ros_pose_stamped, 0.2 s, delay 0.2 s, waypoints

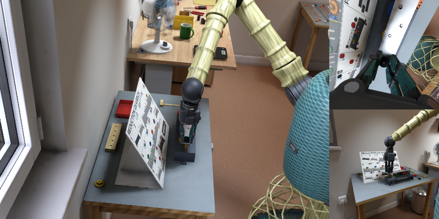R 594 -171 125, 0 1 -100, -98 22 0, 22. Camera 1021 1069 1123, -21 -81 -55, -98 21 7
pose: {position: {x: 0.5938, y: -0.1715, z: 0.1252}, orientation: {x: -0.624, y: 0.782, z: 0.003, w: 0.002}}
gripper: {position: 0.0222}

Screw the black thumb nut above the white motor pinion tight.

pose: {position: {x: 0.5946, y: -0.1712, z: 0.1257}, orientation: {x: -0.624, y: 0.782, z: 0.003, w: 0.002}}
gripper: {position: 0.0334}
